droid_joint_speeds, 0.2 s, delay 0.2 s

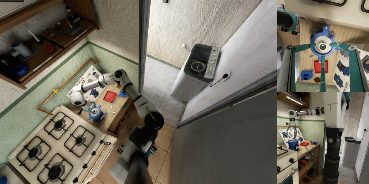R joints 89 23 -102 78 -89 77 -113, 560 -20 983, 0 0 -100, 98 -21 0, 57, tips 0 -35 199, 30 17 199, -30 17 200. Torso joints 482. Base. Camera 18 -56 1987, 28 -36 -89, -78 -62 0

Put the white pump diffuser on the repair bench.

[-0.07, -0.02, -0.02, -0.04, -0.04, -0.06, -0.01, 0.70, 0.000, 0.000, 0.000, 0.000, 0.000, 0.000, -0.004, 0.009, -0.002, 0.000, 0.000, 0.000, 0.00]
